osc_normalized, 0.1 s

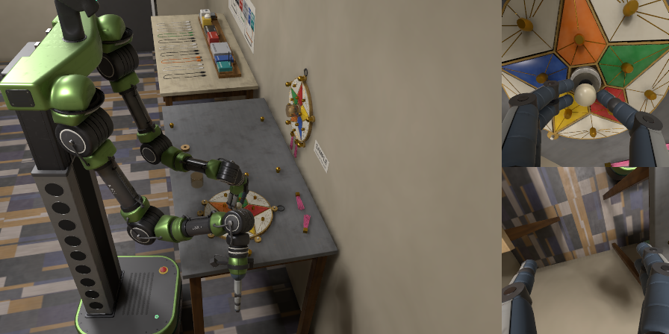R 520 -451 972, 0 0 -100, 0 100 0, 126, tips 0 -75 146, 12 74 147, -12 74 147. L 536 20 863, 0 -1 -100, 62 79 -1, 30, tips 0 24 145, 12 -23 147, -12 -23 147. Base. Camera 487 -1216 2110, 6 76 -64, 100 -4 4

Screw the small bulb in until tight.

[0.000, 0.000, 0.000, 0.000, 0.000, 0.000, -1.00, 0.000, 0.000, 0.000, 0.000, 0.000, 0.000, 0.000, 0.000, 0.000, 0.000, 0.002, 0.000, 0.002, 0.005, 0.081, 0.53, 0.000, 0.000, 0.000, 0.000, 0.000, 0.000, 0.000, 0.000, 0.000, 0.000, 0.000, 0.000]
